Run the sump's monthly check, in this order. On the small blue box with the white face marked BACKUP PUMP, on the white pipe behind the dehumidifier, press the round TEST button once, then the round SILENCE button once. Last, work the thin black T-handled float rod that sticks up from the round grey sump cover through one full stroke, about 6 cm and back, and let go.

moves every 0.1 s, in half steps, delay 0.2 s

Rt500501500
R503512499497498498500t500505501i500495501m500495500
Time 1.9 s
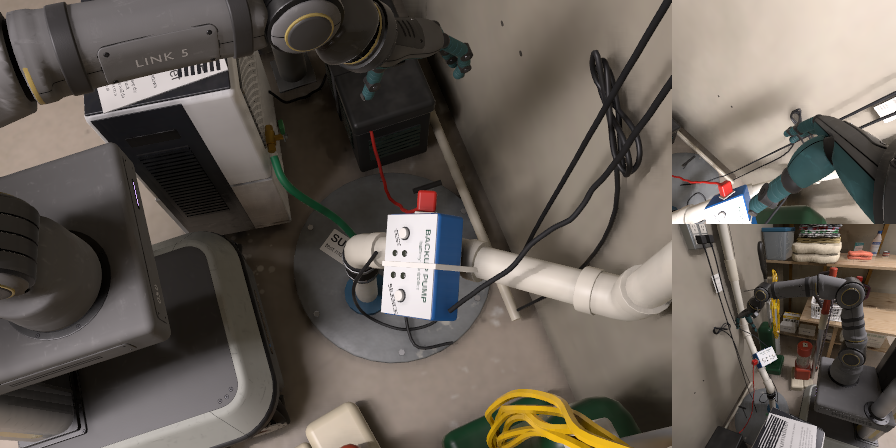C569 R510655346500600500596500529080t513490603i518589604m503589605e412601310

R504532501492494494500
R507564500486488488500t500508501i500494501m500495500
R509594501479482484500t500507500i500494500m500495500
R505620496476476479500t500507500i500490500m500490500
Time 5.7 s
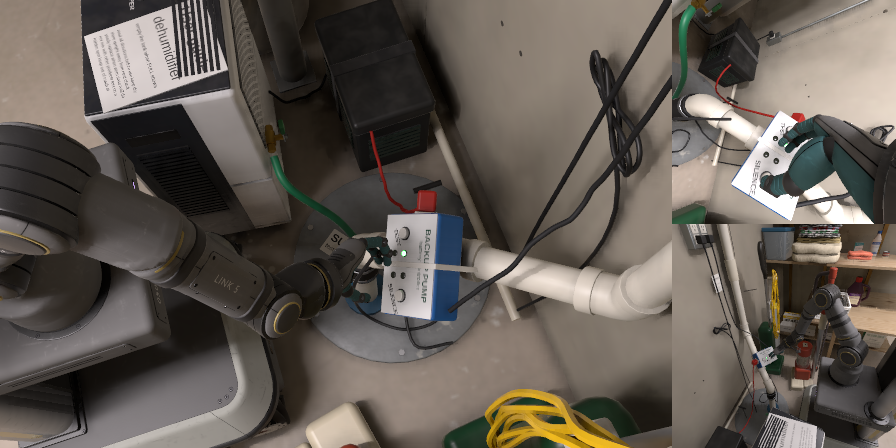C569 R496725309545588485540496592044t513511604i518567605m503568605e433613300

R509522465
R510516485
R506508494498500499500
hold
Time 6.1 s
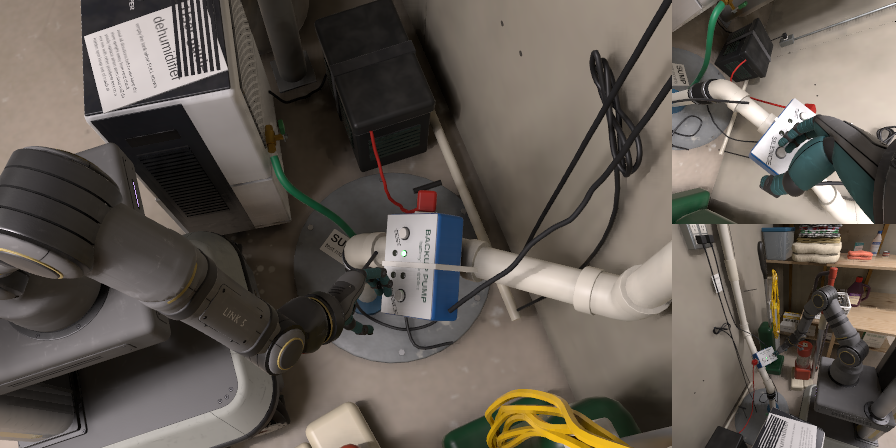C569 R497729300548586483535500594044t513511604i518567605m503568605e436616296

hold
hold
R509506501
R518514502
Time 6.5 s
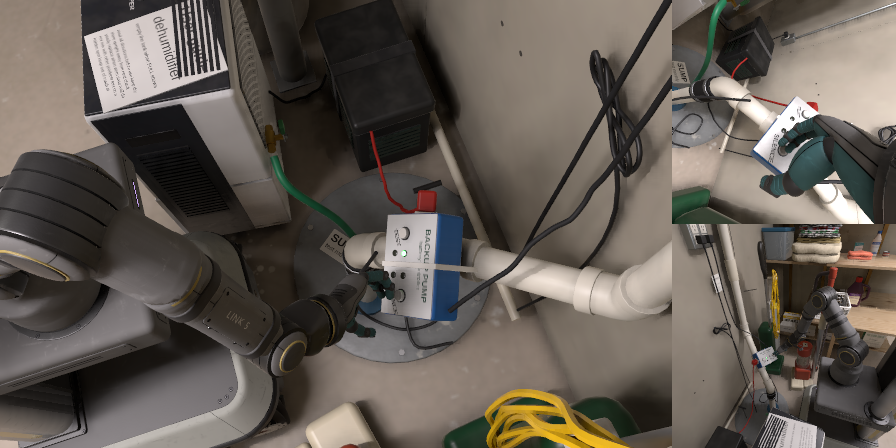C569 R497730300548586482535500594044t513511604i518567605m503568605e437617296

R522518503
R519516503
R512510503
R503504502m500501501
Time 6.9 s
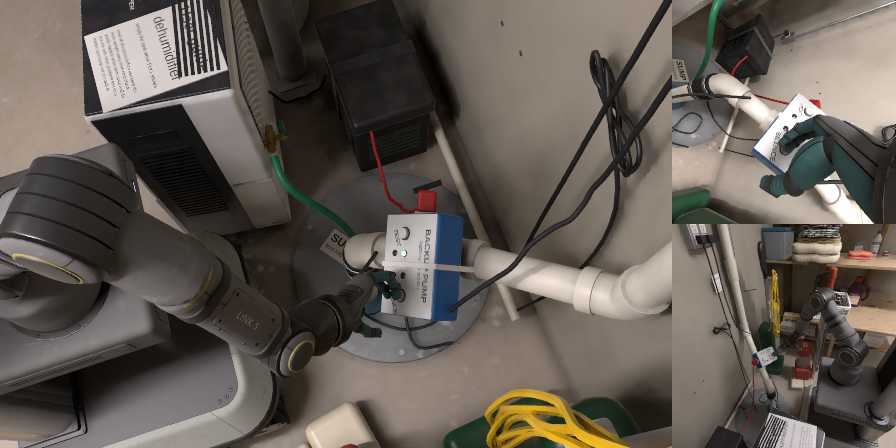C569 R500732300548586482535500594044t513511604i518567605m503567605e440620296

R493496500497498501500
R479488503494494501500m500504502
R461484522489486505500
R448488549484478509500m500503501
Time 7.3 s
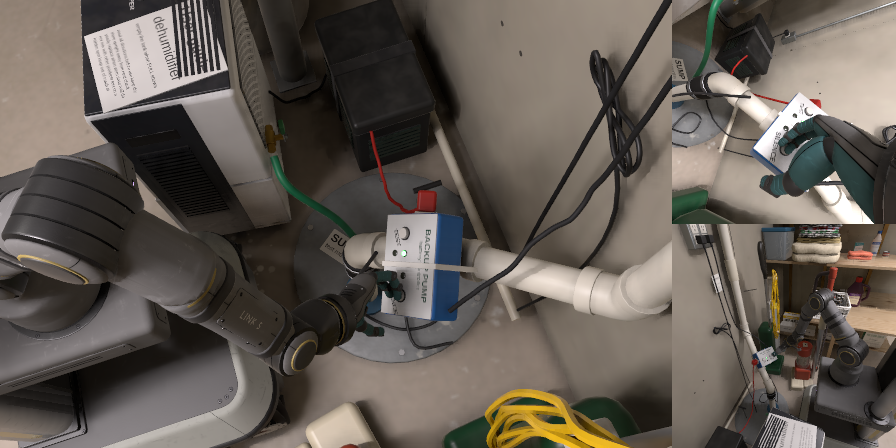C569 R500732300548586482534501594043t513511604i518567605m503566605e440620296

R448510585481470511500m501500500
R458534614477466513500m500499499
R476554630475464512500
R490562638476464511500
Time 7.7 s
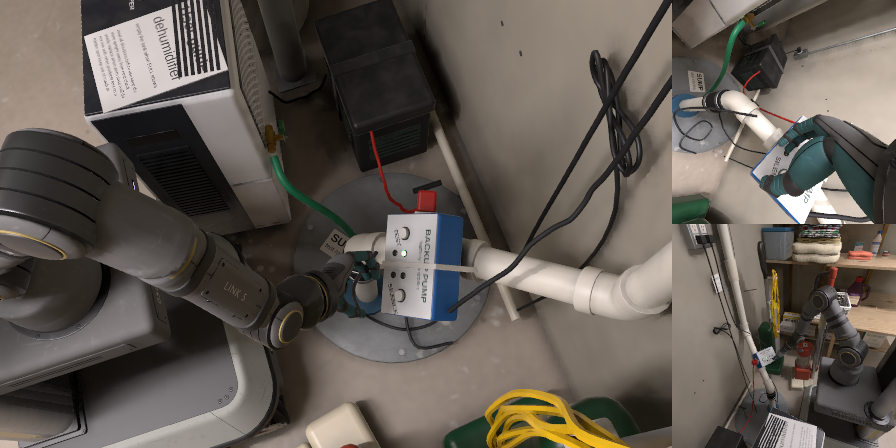C569 R492732310547586481521510597045t513511604i518567605m504569606e436616300

R502568638478466507500
R510570636478470504500
R518574635478470500500
R528574631476472496500
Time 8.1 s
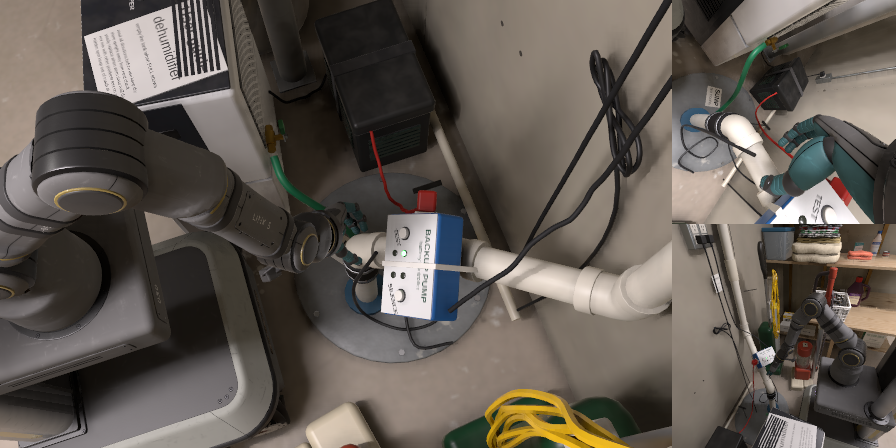C569 R490742332546586478500524597044t513511604i518567605m503568605e441620311

R534574629477472492500
R541570626476472486500
R548570623476472482500
R555570619475472476500
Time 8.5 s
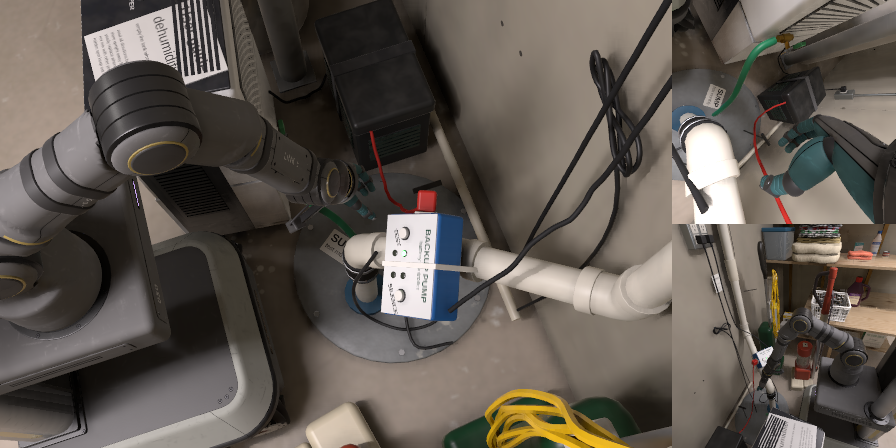C569 R495755354552582474486538591044t513511604i518567605m503568605e447633325

R559564607476476474500
R559554592480478472500
R552540570485482476500
R543528550490486479500
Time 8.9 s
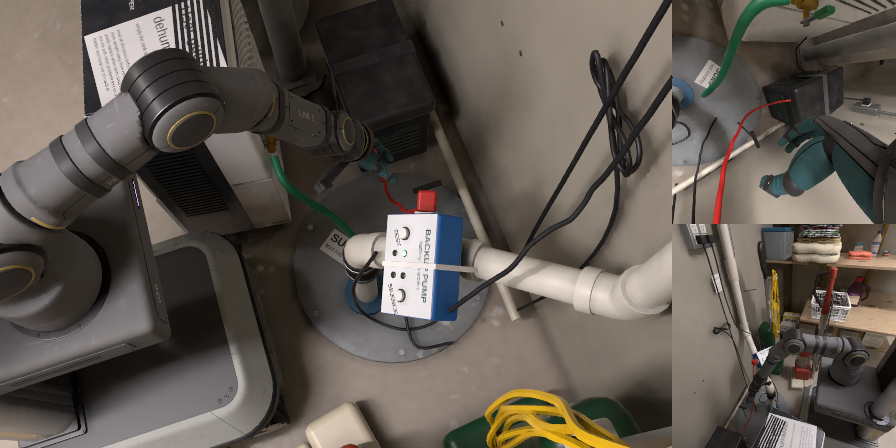C569 R505766373565571472478553582044t513511604i518567605m503568605e447650341

R530516527494492487500
hold
hold
R503498499
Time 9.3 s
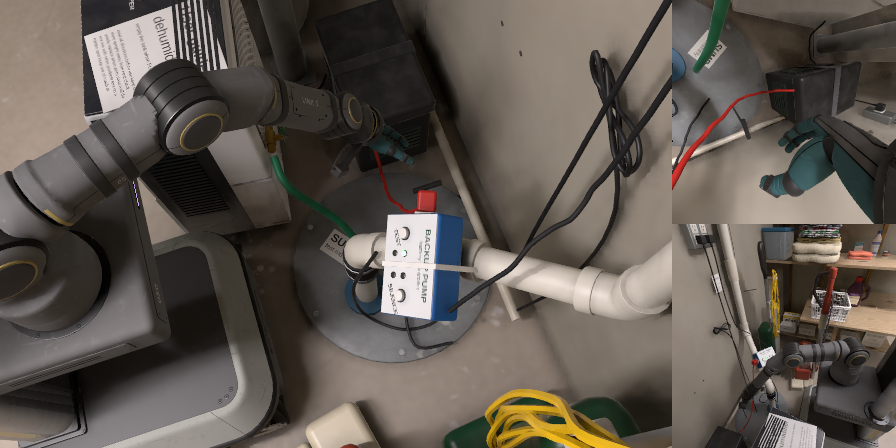C569 R511771381574562473478560577044t513511604i518567605m503568605e444663346

hold
hold
hold
hold
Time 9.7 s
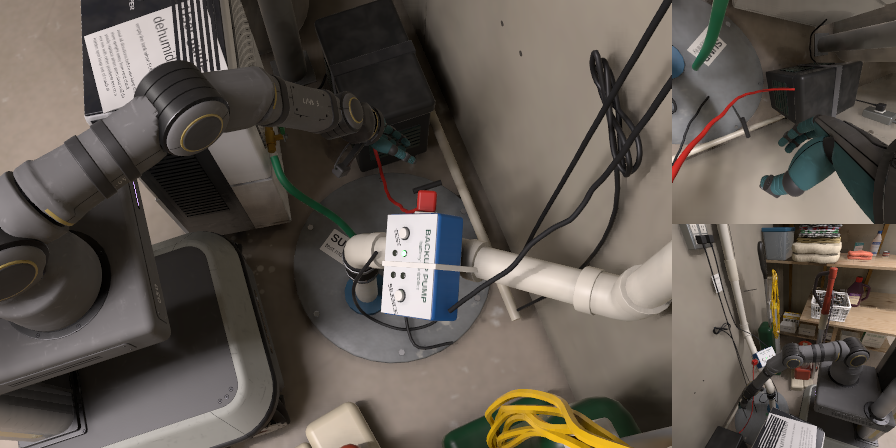C569 R512771382574561473478560577044t513511604i518567605m503568605e444664347

R501498498
hold
hold
R501502498
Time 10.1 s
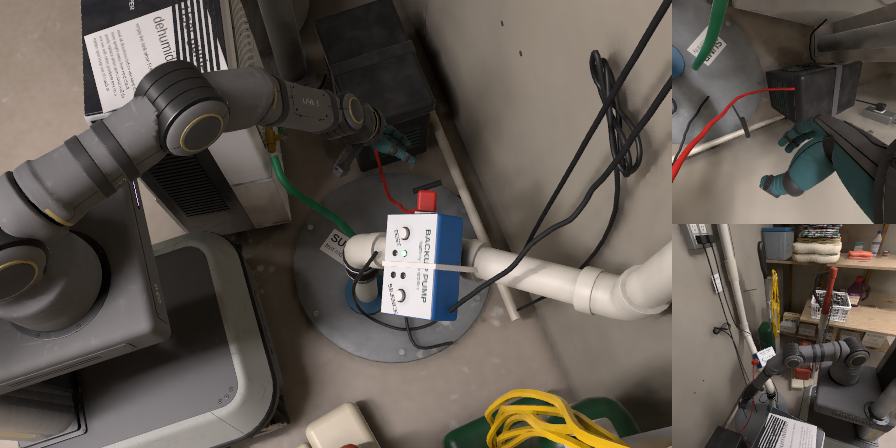C569 R512771382574561473478560577044t513511604i518567605m503568605e444664347

R501512498e501512498
R501526498e501528498
R500544500e500544500
R500556500e499558502
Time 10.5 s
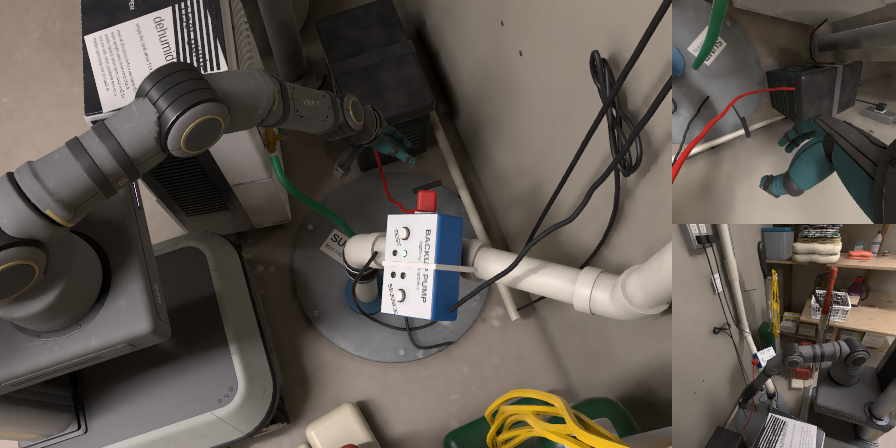C569 R512772381574561473478560577044t513511604i518567605m503568605e444665346

R500564500e500566500
R500560500e500562500
R500552500e500554500
R500542500e502546501
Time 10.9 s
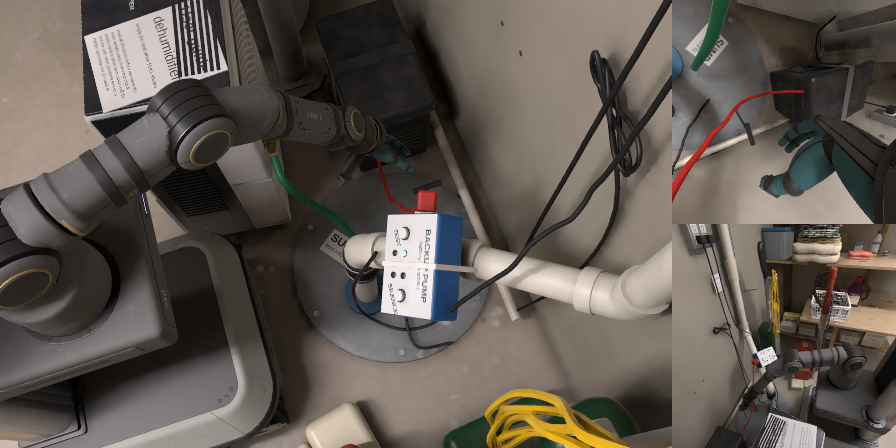C569 R512783381574561473478560577044t513511604i518567605m503568605e444676346

R500540500e501540503
R500546500e502546501
R501554498e502556501
R501556498e502560501
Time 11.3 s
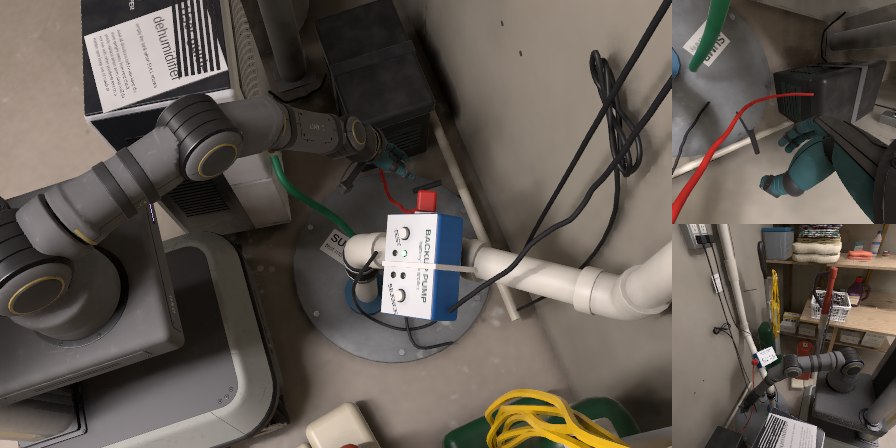C569 R512789381574561473478560577044t513511604i518567605m503568605e444682346

R501556498e500556500
R500552500e502556501
R500548500e500548500
R500534500e503536499
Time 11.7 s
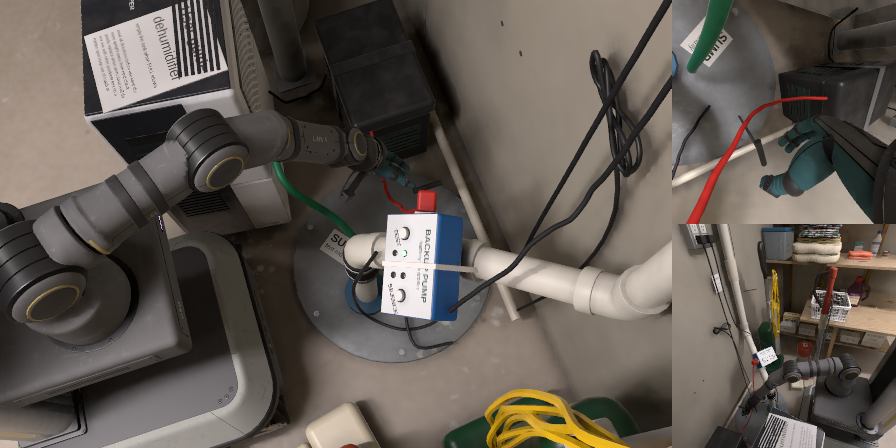C569 R512799381574561473478560577044t513511604i518567605m503568605e444691346

R500518500
R500506500
hold
hold
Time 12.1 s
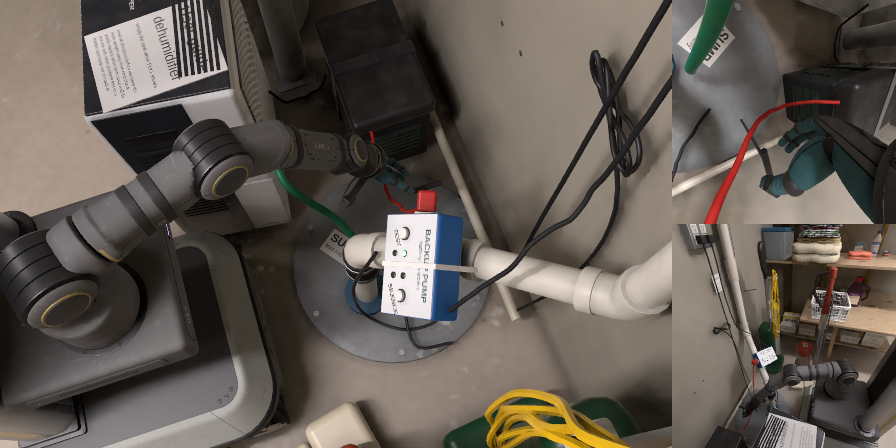C569 R512804381574561473478560577044t513511604i518567605m503568605e444698346

hold
hold
R507512500t500501500i500499500
R514524500t500506500i500497500m500499500
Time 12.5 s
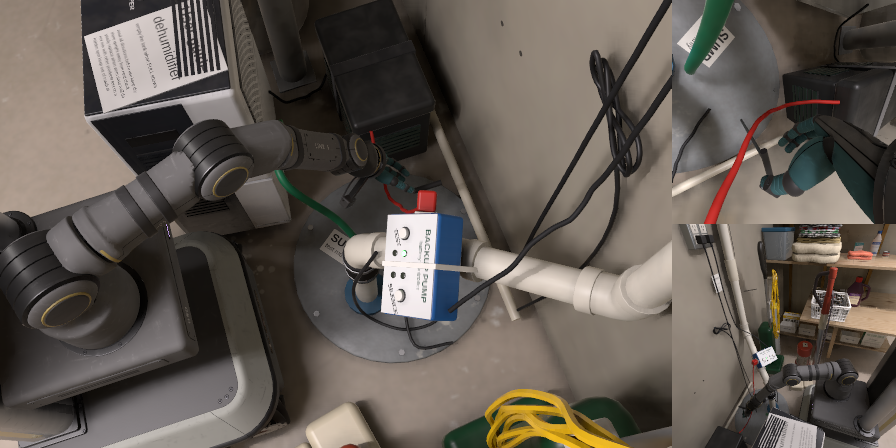C569 R512804381574561473478560577044t513511604i518567605m503568605e444698346

R522538500t500503500i500498500m500498500
R524544499t500505500i500495500m500496500
R526542498t500504500i500495500m500496500
R526536493i500495500m500496500
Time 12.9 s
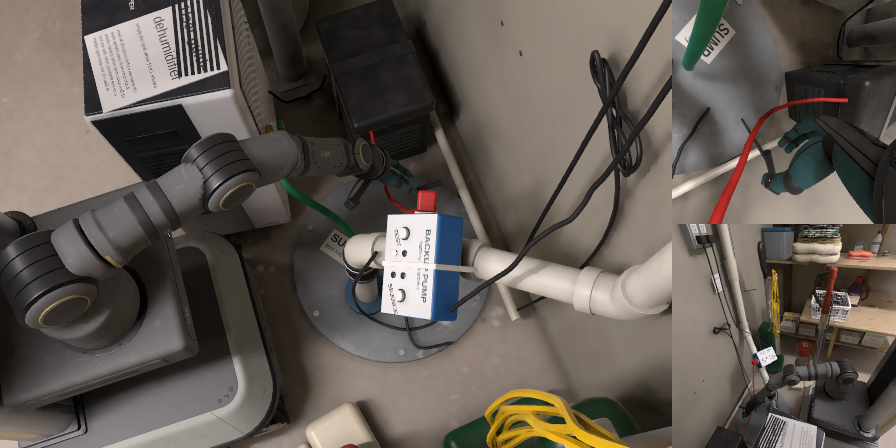C569 R514809382574561473478561576039t513514604i518565605m503566605e446703344

R522524493t500503500i500495500m500496500
R517514492t500503500i500495500m500496500
Rt500503500i500495500m500496500
R504502498t500504500i500495500m500496500
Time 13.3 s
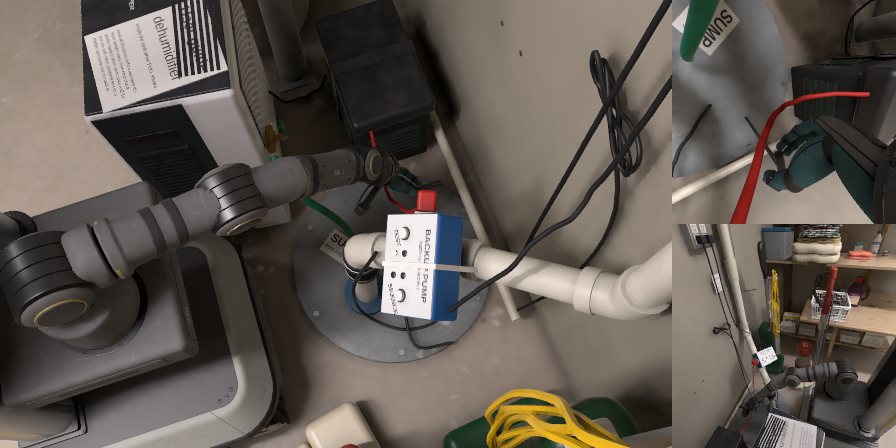C569 R518814381574561473478561576029t513518604i518559605m503561605e447714338

Ri500495500m500496500
Rt500504500i500495500m500496500
Rt500504500i500495500m500496500
Rt500504500i500495500m500496500
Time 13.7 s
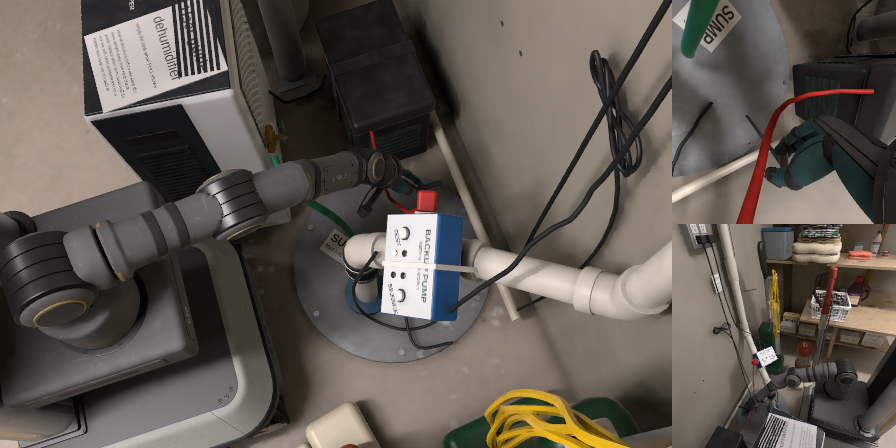C569 R519815380574561473478560577020t513522604i518553605m503556605e447717337

Rt500504500i500494500m500496500
Rt499504500i500494499m500496500
Rt499504500i500494499m500496500
Rt500504500i500497500m500501500
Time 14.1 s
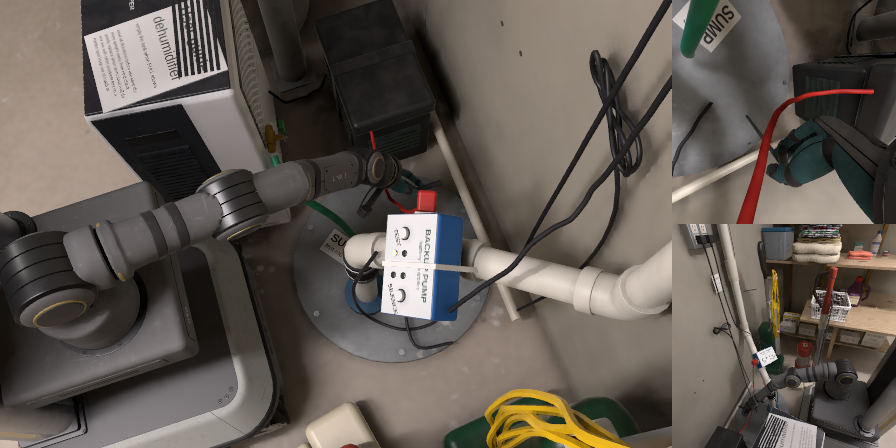C569 R519815380574561473478560577011t513526604i518547606m503552605e447717337

Rt500504500i501500500
Rt500504500i500500499
R501496498t500504500
R500486500t500504500i499500500
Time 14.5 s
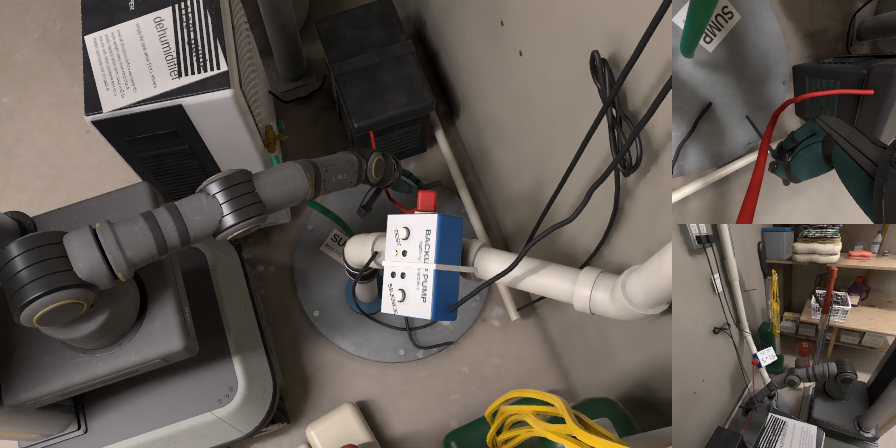C569 R519815381574561473478560577005t513531604i518545606m503552605e447717337

R500472500t500504500
R500454500t500504499i500497499m500498500
R501442498t501509496i499492497m500496499
R501440498t502515492i499487494m500493497
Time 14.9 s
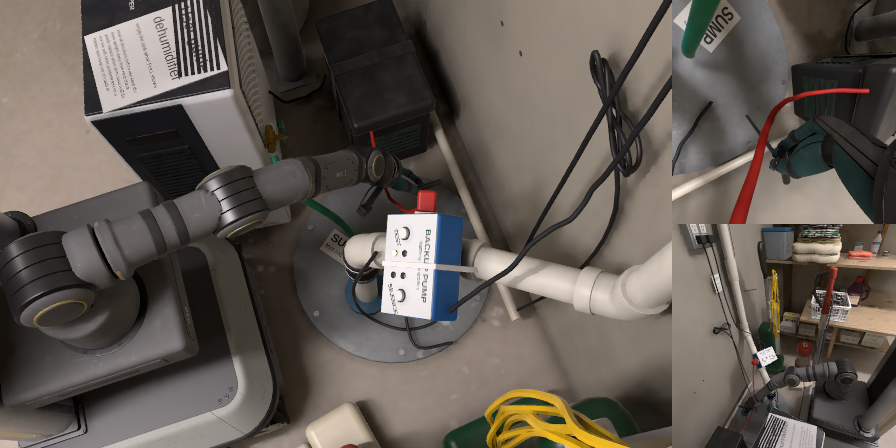C569 R519812380574561473478560577003t513534605i518547606m503553605e448712338

R500444500t502516492
R500458500
R500468500i500491496
R500480500t501516493
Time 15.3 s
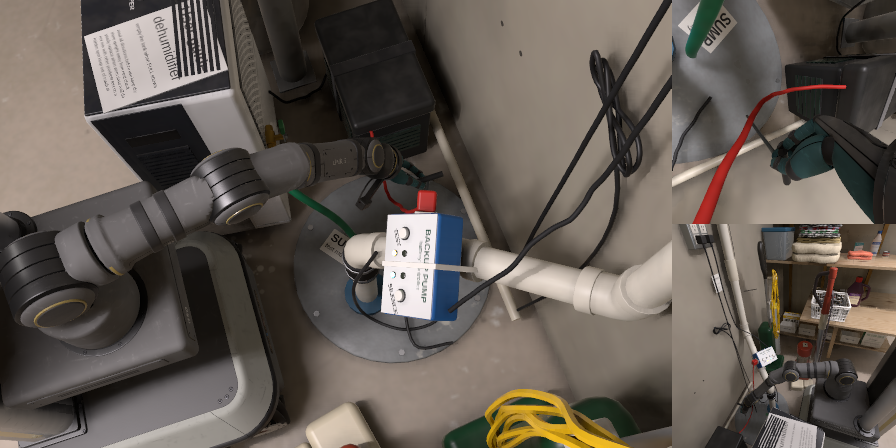C569 R519803380575561474478560577000t513535603i517543604m503552605e449703338

R502486501
hold
hold
R500496500
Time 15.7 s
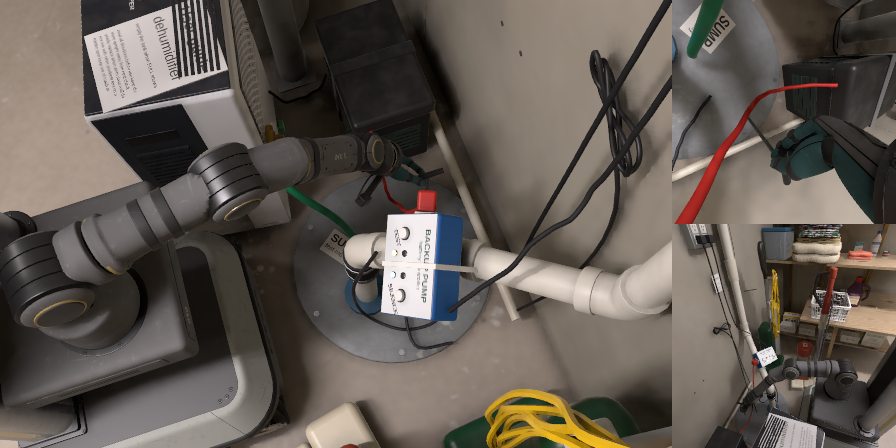C569 R519800380574561473478560577000t513535603i519543604m503552605e449699338

hold
hold
R500510500
R500524500
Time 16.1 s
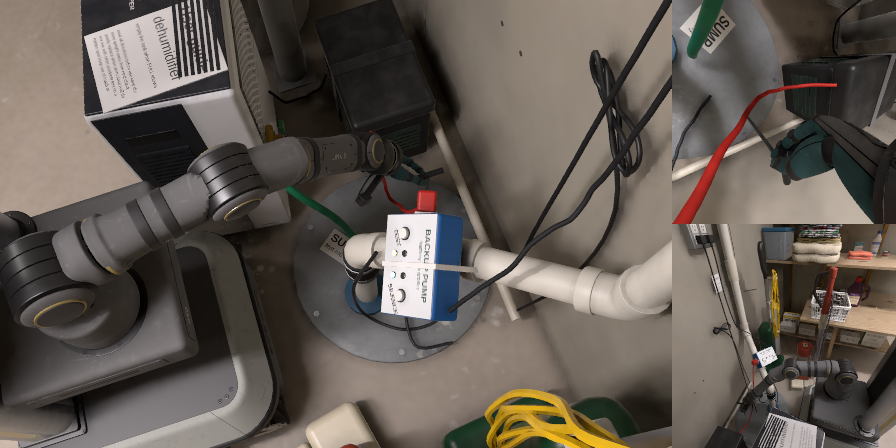C569 R519800380574561473478560577000t513535603i519543604m503552605e450699338

R500540500
R500550500
R500554500
R499552502t501512495i498494497m501495498
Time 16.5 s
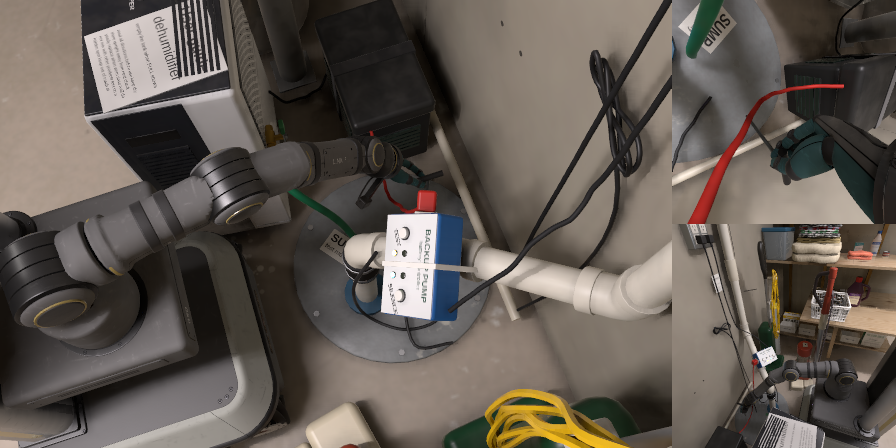C569 R519804380574561473478560577000t513535603i519543604m503552605e449702338

R499544502t500504498i499498499m500498499
R500534500t500499500i500501500m500501500
R500522500t500499500i501501500m500502500
R500514500t500499500i501502500m500503500
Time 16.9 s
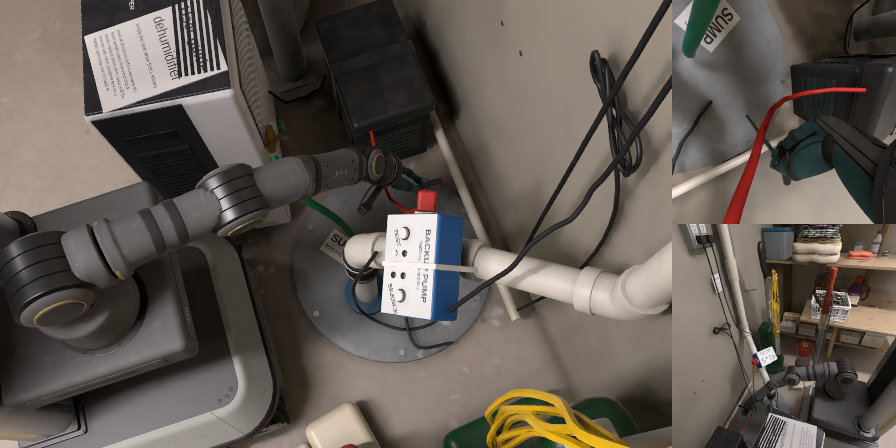C569 R519813380574561473478560576001t513534604i518543604m503552604e448713338

Rt500498500i501502500m500503500
Rt500492500i501508500m500506500
Rt499484500i500515501m500511501
Rt499481500i500519501m500515501
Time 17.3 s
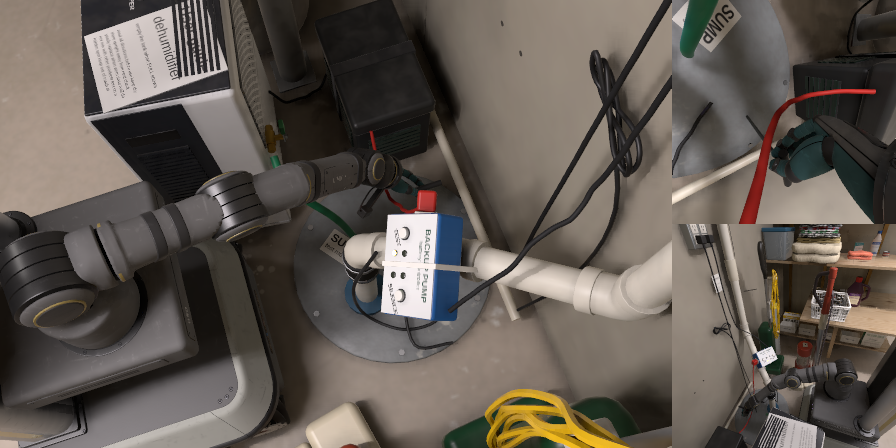C569 R519816380574561473478560577006t513532604i520546604m503555604e447718337

Rt500486501i498514501m500510501
Ri498508500m500504500
Rt500497500m500499500
R497496501t500498500i499502500
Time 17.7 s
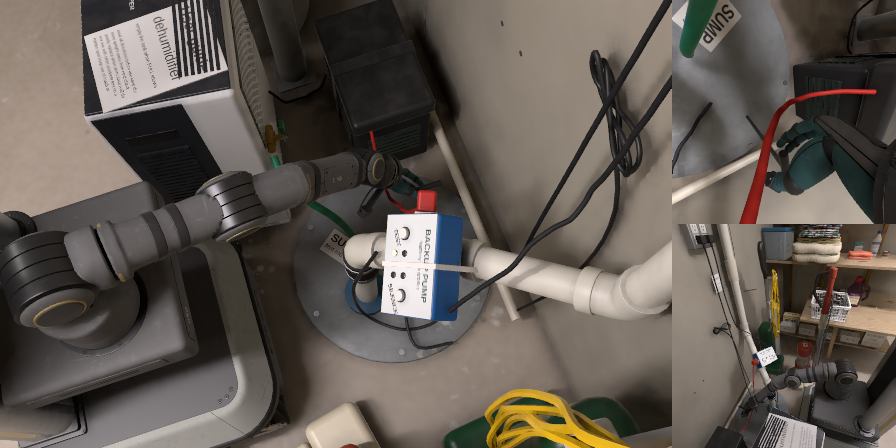C569 R519816381574561473478560577040t513514604i519564605m503569605e447718337

R491486503i500502500
R478470507t500496500i500504500m500502500
R466444508t500495500i500505500m500504500
R460420507t500496500
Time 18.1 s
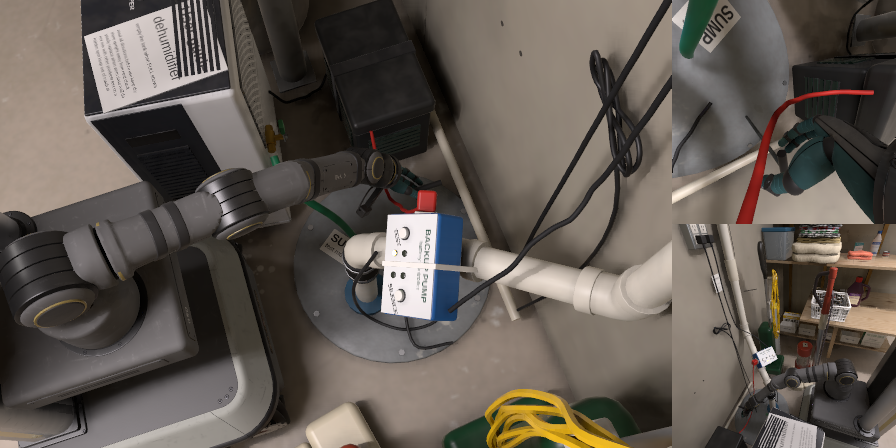C569 R518815381574561473478560577044t513511605i518567605m503568605e447717338

R461402501t500492500i500508500m500508500
R465398498t500497500i500503500m500503500
R471406497t500493500i500507500m500507500
R476420501t500489500i500510500m500510500
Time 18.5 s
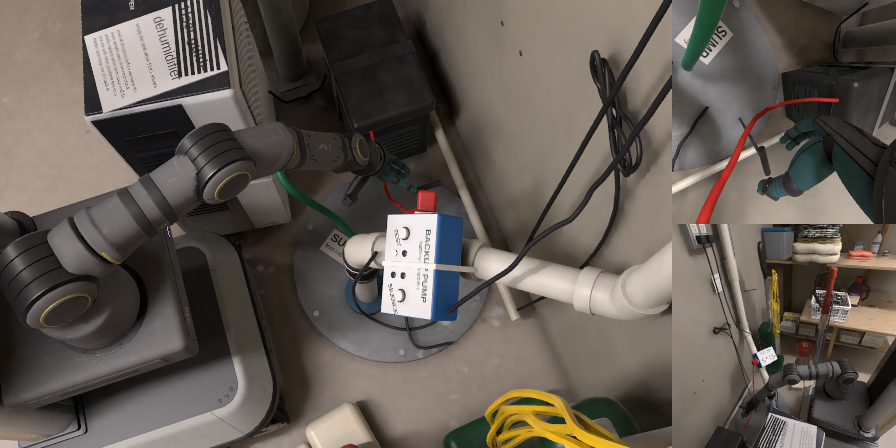C569 R512800382575561474478560577058t513504605i518575605m503575605e444693347

R480438501t500486499i500513499m500514500
R486456500
R491474499i500504499
hold
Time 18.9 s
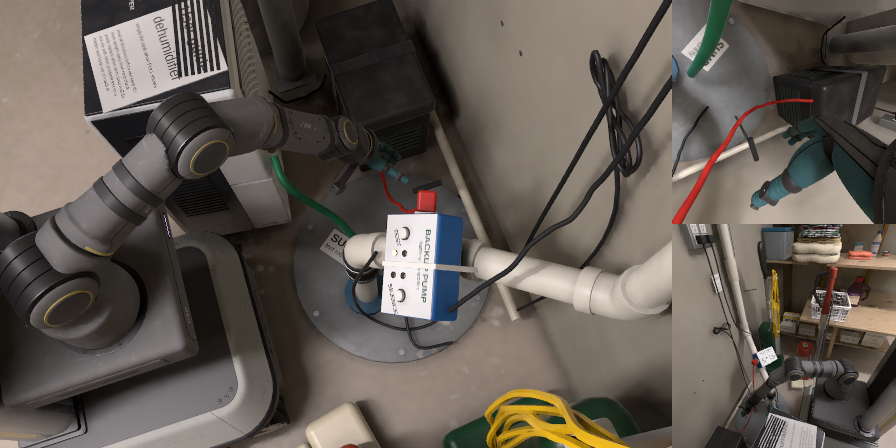C569 R508789382575561474478560577080t513493604i518587605m503586606e441683348

hold
hold
hold
hold
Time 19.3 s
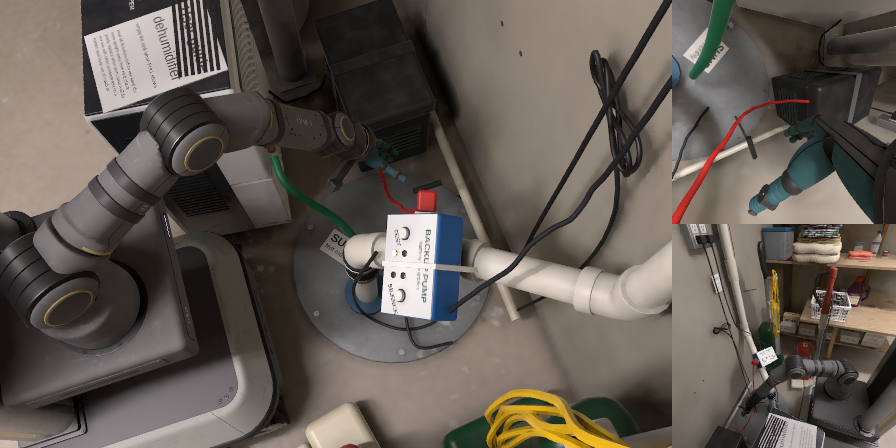C569 R507787382574561473478560577080t513490603i518589604m503589605e440680347

hold
hold
hold
hold
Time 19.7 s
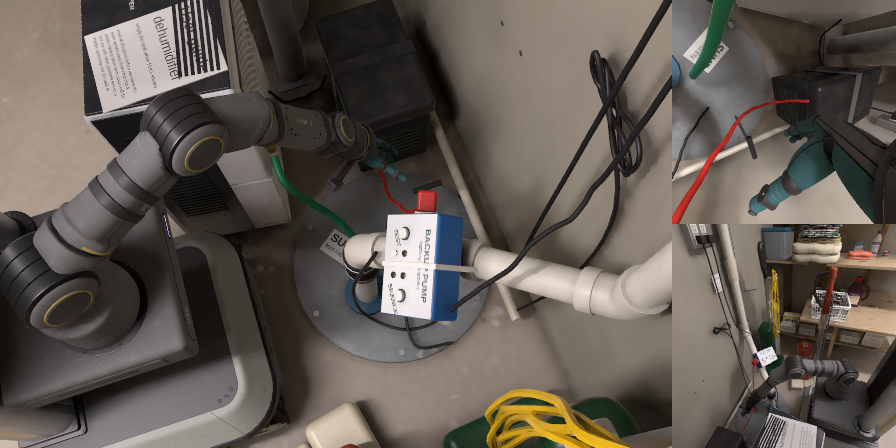C569 R507787382574561473478560577080t513490603i518589604m503589605e440680347

hold
hold
hold
hold
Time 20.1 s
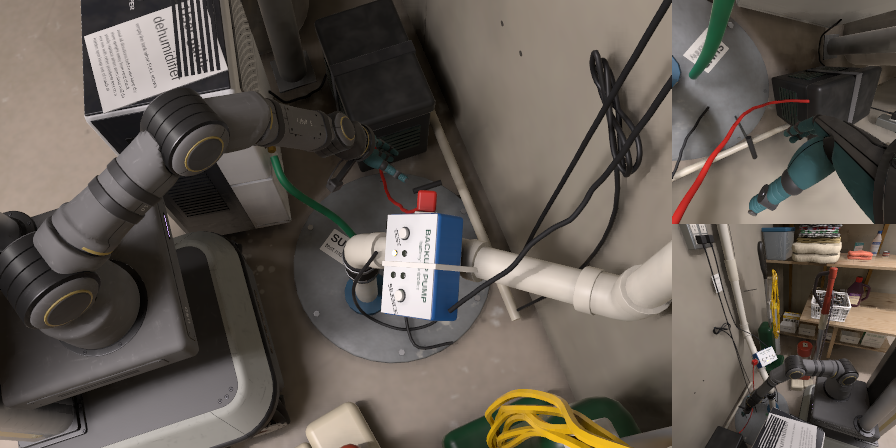C569 R507787382574561473478560577080t513490603i518589604m503589605e440680347

done
